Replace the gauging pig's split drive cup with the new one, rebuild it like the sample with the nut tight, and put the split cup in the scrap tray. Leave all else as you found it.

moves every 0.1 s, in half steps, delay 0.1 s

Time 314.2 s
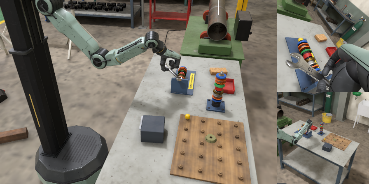C534 R541690576505600504587494549006t523538629i524571631m508554576r487552568e443670583

R463504449500464500500
R463502449501462502500
R463504449501462502500
R462510448501464502500
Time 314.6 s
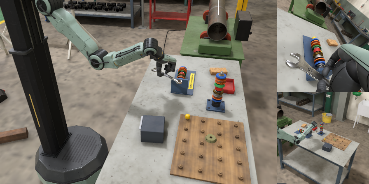C534 R534691566504600505572494569006t523538629i524571631m508554576r487552568e442668576

R462520448501464502500
R462534448500464500500t499507498
R468554452500468500500
R474572463499474503500
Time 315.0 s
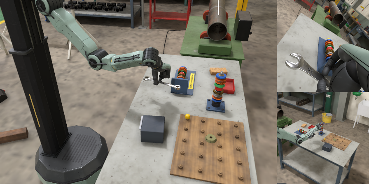C534 R525697554503600506550493586006t523537629i524570631m508554576r487552568e443663568

R482580472498482501500
R489580481498490501500
R493570487498492501500
R495552491500494500500
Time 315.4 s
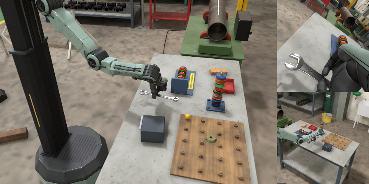C534 R522715549501600506539494592006t522537630i524570631m508554576r487552568e442661564

R498528494
R499506498497500499500
hold
hold
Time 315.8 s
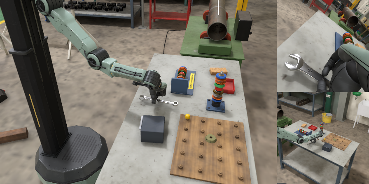C534 R521721547502600506537494593006t522537630i524570631m508554576r487552568e443660563

R503510501
R504524501501500502500
R504528501
R503524501
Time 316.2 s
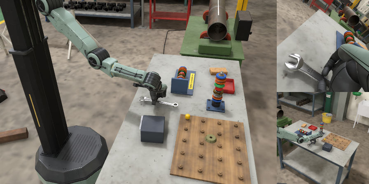C534 R522724548501600506537494593006t522537630i524570631m508554576r487552568e444659563

R501520502500498500500
R501514502
R500506500
R498502501t500506497i501495497
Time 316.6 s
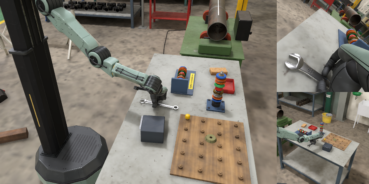C534 R522728548501600506536494593006t522537630i524570631m508554576r487552568e445657562

Rt500502499i500498499
Rt500499500i500501500
R500502500
Rt500498500i500501500
Ri500502500
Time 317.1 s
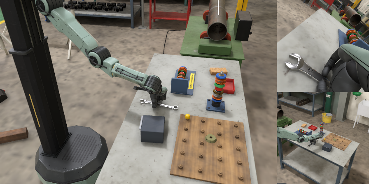C534 R522729548501600506536494593007t522537630i524571631m508554576r487552568e445657562

Rt500496500i499503500
Rt500494500i499508500m500499504r500499503
Ri499508500m500499507r500499506
Rt500498500m500500507r500499506
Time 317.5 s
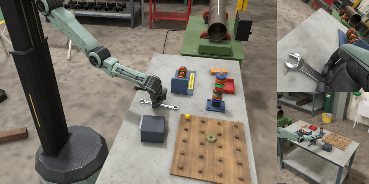C534 R522729548501600506536494593013t522533630i524575631m508553576r487552569e445657562

Rt500501499m500500507r500499506
Rm500500507r500498505
Rr500498505
Rm500500503
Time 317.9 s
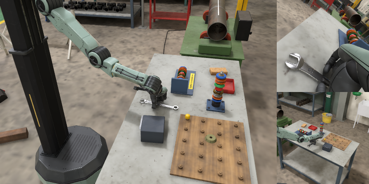C534 R522729548501600506536494593016t522531629i523581631m508553586r487550577e445657562

hold
Rm500500501
hold
R500496500
R500478500
R500460500500504500500
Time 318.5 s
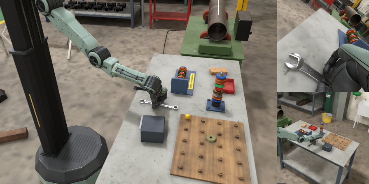C534 R522728548501600506536494593016t522532629i523581631m508552589r487548580e445657562

R500462500500518500500
R498474501501530502500
R498484501501536502500
R500492500498538501500
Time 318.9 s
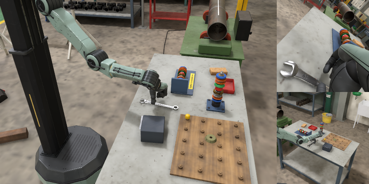C534 R522721548501600506547494588016t522532629i523581631m508552589r487548580e441663564

R500496500498538501500
R500496500500536500500
R500498500498536501500
R500500500499538503500
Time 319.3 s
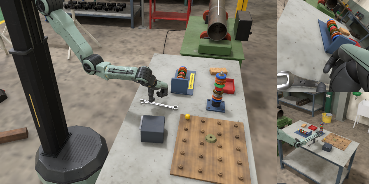C534 R522719548502600504573496568016t522532629i523581631m508552589r487548580e432674570

R500500500498538501500
R500498500498536501500
R500498500500536500500
R502498499500538500500
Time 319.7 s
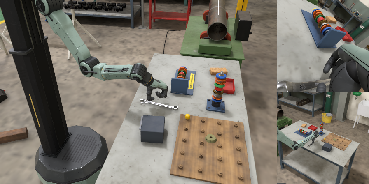C534 R522719548501600503588497547016t522532629i523581631m508552589r487548580e427678574

R500500500498538501500
R500498500498536501500
R501498502498536501500
R500500500498538501500
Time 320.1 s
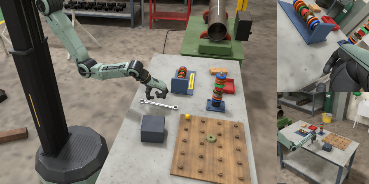C534 R522718549502600502598498520016t522532629i523581631m508552589r487548580e423683579

R500500500500538500500
R500500500500536500500
R499498498498536501500
R500498500498538501500
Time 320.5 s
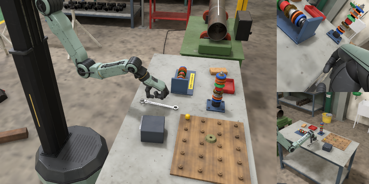C534 R522718549502600502600498490016t522532629i523581631m508552589r487548580e420686584

R500498500498538501500
R500498500498536501500
R500498500500536500500
R501498502500536500500
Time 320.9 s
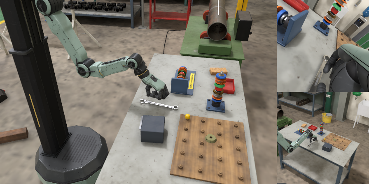C534 R523718549502600501591498459016t522532629i523581631m508552589r487548580e419687589

R500498500498538501500
R500498500498538501500
R500498500500536500500
R500500500500536500500
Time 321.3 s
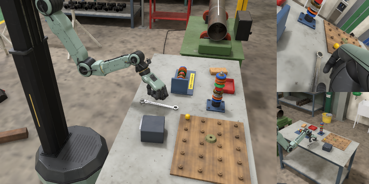C534 R523717549502600500578498437016t522532629i523581631m508552589r487548580e420687591

R502500499498538501500
R502498499498538501500
R500496500498536501500
R500498500498536501500
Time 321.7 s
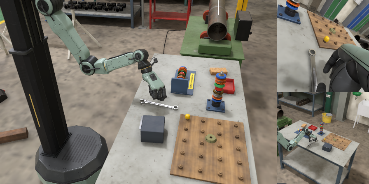C534 R524717549503600499556498417016t522532629i523581631m508552589r487548580e424686593

R500498500498536501500
R500498500498538501500
R500500500498538501500
R503498501498536501500
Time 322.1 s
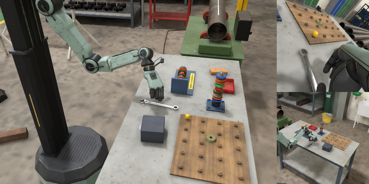C534 R524717548502600497530497405016t522532629i523581631m508552589r487548580e429683595

R500498500498536501500
R500498500497538499500
R502500499497538499500
R502504499498536501500
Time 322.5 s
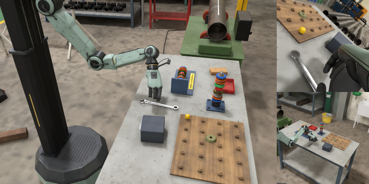C534 R524717548502600495501495400016t522532629i523581631m508552589r487548580e436678596

R502506499500536500500
R500510500500536500500
R500522500498530501500
R500528500498522501500
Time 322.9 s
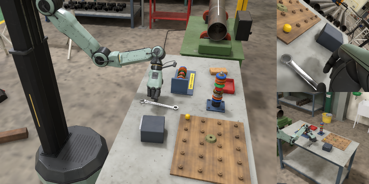C534 R524718548501600494473495404016t522532629i523581631m508552589r487548580e444672595

R500518500
R498506501
R498500501
hold
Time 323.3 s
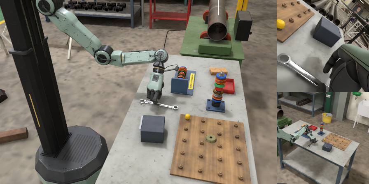C534 R524722548500600493463494407016t522532629i523581631m508552589r487548580e446670595

R500502500
R501510502500502500500
R501520502
R500524500500502500500
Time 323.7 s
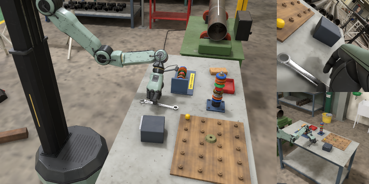C534 R524723548500600493463494407016t522532629i523581631m508552589r487548580e446669595

R500522500
R500518500
R498516501
hold
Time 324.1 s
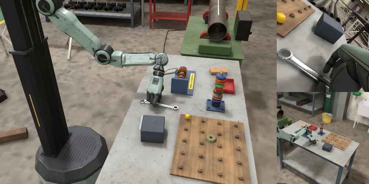C534 R524728548500600493462494408016t522532629i523581631m508552589r487548580e447669595

R500502500
Rt500501500i500498500
Rt500505500i500495500
hold
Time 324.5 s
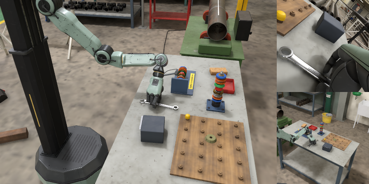C534 R524729548500600493462494408015t522532628i523580631m508552589r487548580e447669595

Ri500495500
Ri501495500
Rt500501500i501495500
Rt500502500i501494500
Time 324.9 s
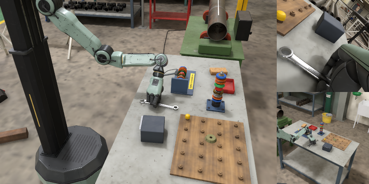C534 R524729548500600493462494408007t522537629i524574631m508552589r487548580e447669595

Rt500501500i500499499
Rt500501499i500498498m500500499r500500499
Rt501503498i501496497m500500496r500500497
Rt501505497i501494497r500500496
Rt501503499i501496499m500500496
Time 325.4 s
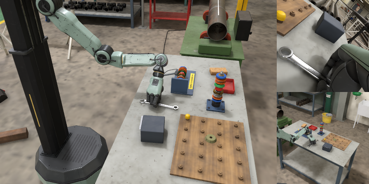C534 R524729548500600493462494408005t522538628i524571630m508553587r487548578e447669595

Rm500500496r500500497
Rt500502500m500500496r500500497
Rr500501497
hold
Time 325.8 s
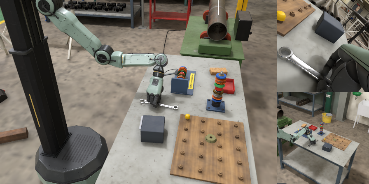C534 R524729548500600493462494408005t522538628i525571630m508553582r487548574e447669595

hold
R500494500
R500484500
R502472499t500504499i500496499
R500464500
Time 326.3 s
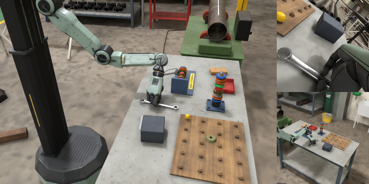C534 R524728548500600493462494408005t522537629i525571631m508553581r487549572e446669595

R498462501500490500500
R496464501500478500500
R494476502500470500500t500505498i501495498
R492488503500466500500
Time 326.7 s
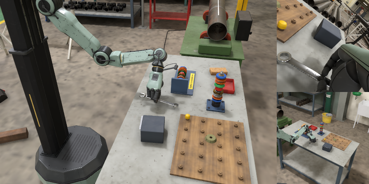C534 R524720548501600493470494405005t522538629i524571631m508553581r487549572e444672595

R492494503500464500500t501506497i501494497m500501498r500501498
R494494500500464500500
R496496499500464500500t501508497i501493496m500501497r500501497
R496498501500464500500
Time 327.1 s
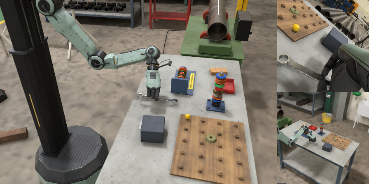C534 R522718549502600494497494400005t522538629i524570631m508553580r487550571e435679596

R494498502499464498500m500500497r500501498
R494498502499462498500
R494496502500462500500
R494496500500464500500
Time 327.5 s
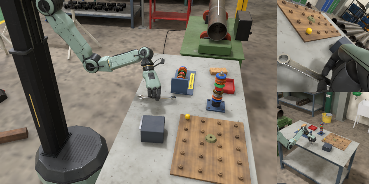C534 R521718549504600495526494404005t522538629i524570631m508554577r487551568e427684596

R494498500502464499500
R495500504502464499500
R497498503499464498500
R497498503499464498500
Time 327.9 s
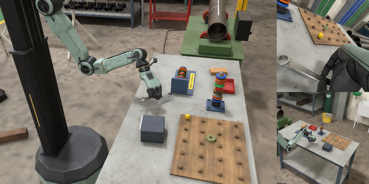C534 R520717550505600496555494417005t522538629i524570631m508554576r487551568e418688595

R496498506500464500500
R496498506502464499500
R499498509502464499500
R500500513500464500500
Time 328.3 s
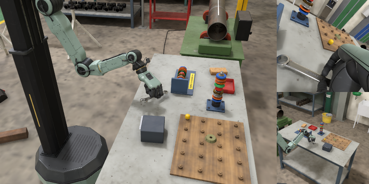C534 R519717551506600498574494433005t521538629i524570631m508554576r487551568e415690594

R509502525499468498500
R515504535502474499500
R518506545502480499500
R519504542500486500500
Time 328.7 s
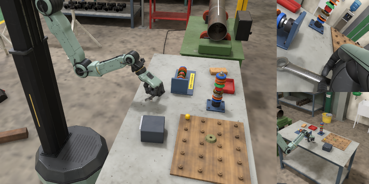C534 R520718556506600499588494453005t521538629i524570631m508554576r487551568e413690594

R511502526
R503500509502498499500
R498500501
hold
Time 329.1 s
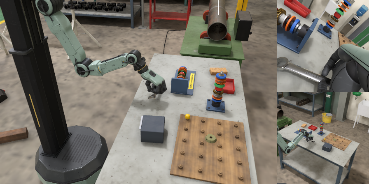C534 R523719562506600500591494459005t521538629i524570631m508554576r487551568e414690595

R499500498502502499500
R497512499505506496500
R496526499511510494500
R494534500513512493500
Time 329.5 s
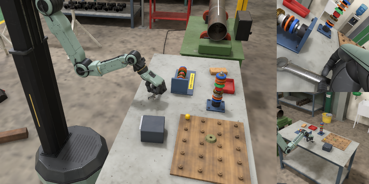C534 R523721562508600503590494456005t521538629i524570631m508554576r487551568e412691595

R494534500511512494500t502508496r499500499
R496526501507508495500
R498518501503504497500
R498510501
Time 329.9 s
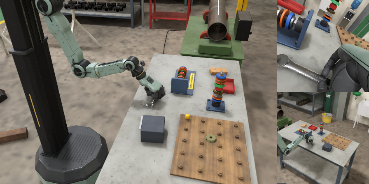C534 R522727563512599509586494449005t521538629i524570631m508554576r486551568e409692596

Rt502506497i501495498
R500502500t500502499i500498499
Rt500499500i500500499
Ri500500499
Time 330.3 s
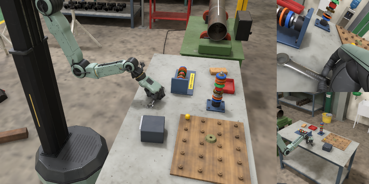C534 R522728563513599509586494449005t522538629i524571631m508554576r486551567e409692596

Rt500498501i500501500
Ri500501500
Rt500496500i500503500
Rt500494500i499508499m500499504r500499504
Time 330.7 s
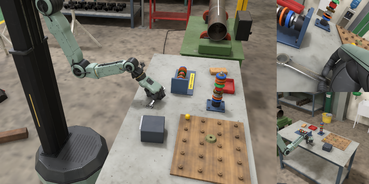C534 R522728563513599509586494449007t521536629i524572631m508554576r486551567e409692596

Rt501494500i499509499m500499508r501499506
Rt501498500i499506500m500498509r501499506
Rm500500507r500499507
Rm500500505r500499506
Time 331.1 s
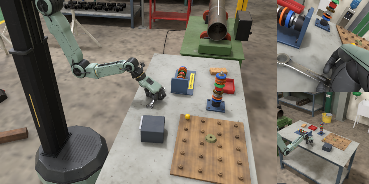C534 R522728563513599509586494449017t522530629i523581630m508552584r487550573e409692596

Rr500499505
Rm500500502
hold
hold
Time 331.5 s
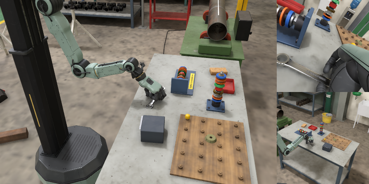C534 R522728563513599509586494449016t522531629i523581631m508552589r487549579e409692596

R500476500
R497448499
R494424489
R489410476
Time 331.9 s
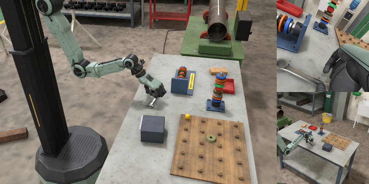C534 R521718562513599509586493449016t522531629i523581631m508552589r487549580e411692595

R483410457499498503500
R474422439498494505500
R468444420496492506500
R460466406493488509500
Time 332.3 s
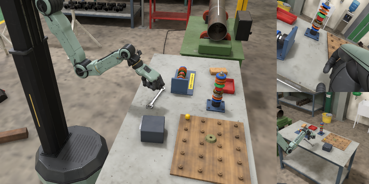C534 R517703552511599508587494451016t522531629i523581631m508552589r487549580e415689590

R456478401491486510500
R460482404493488509500
R465488419493490509500
R474490437494492506500
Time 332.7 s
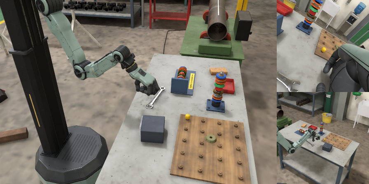C534 R506698528504600502592497461016t522531629i523581631m508552589r487549580e417685577

R486494467
R497498491
R500500500498500501500
hold
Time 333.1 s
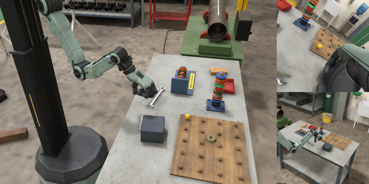C534 R504697524502600501593498463016t522531629i523581631m508552589r487549580e417684575

hold
Rt500498504i500505506m500500505
Rt500486515i501518517m499502524
Rt501472519i504534518m498527549
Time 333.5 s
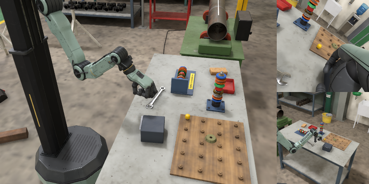C534 R505697524502600500593498463019t522530632i523584635m508552592r487549580e418684575

Rt501466514i507536510m500565552
Rt499470504i506521503m501562534
Rt496483499i504506500m502541511
Ri502502499m501519500
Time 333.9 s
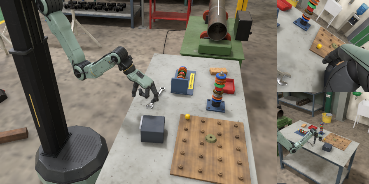C534 R505697524502600500593498463111t522489648i530623650m508616651r487549580e418684575

hold
hold
B506500500
B517500500
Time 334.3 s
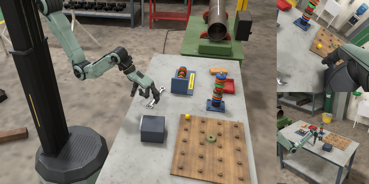C534 R505697524502600500593498463115t519487648i530620651m508625650r487549580e418684575

B528500500
B538500500
B546500500
B552500500
